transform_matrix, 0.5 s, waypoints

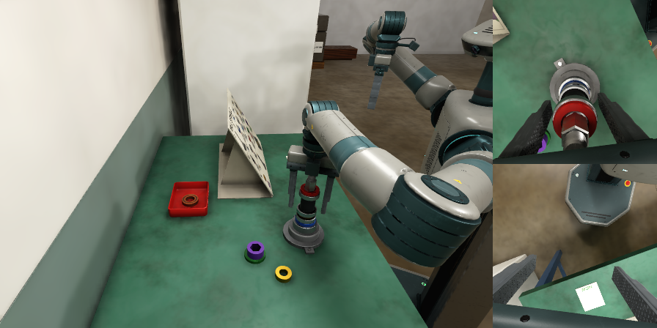R 339 -155 273, 0 0 -100, 0 100 0, 128. L 432 355 112, 0 0 -100, -99 -13 0, 77. Base. Camera 321 998 616, 36 -78 -51, -90 -43 1
right matrix: -1.000 0.000 -0.002 0.339 0.000 1.000 -0.002 -0.155 0.002 -0.002 -1.000 0.273; gripper: 0.128
left matrix: 0.135 -0.991 -0.002 0.432 -0.991 -0.135 0.002 0.355 -0.003 0.002 -1.000 0.112; gripper: 0.077
base: 0.000 0.000 0.000

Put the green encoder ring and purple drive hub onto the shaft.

left matrix: 0.135 -0.991 -0.003 0.434 -0.991 -0.135 0.003 0.358 -0.003 0.002 -1.000 0.223
